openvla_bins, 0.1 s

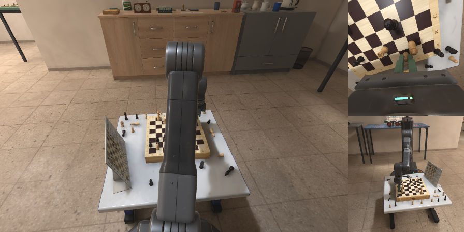R 120 27 946, 0 79 61, 17 -60 78, 11. Base. Camera 1075, 0 -79 -61

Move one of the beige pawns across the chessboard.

128 128 128 128 128 128 58 128 128 128
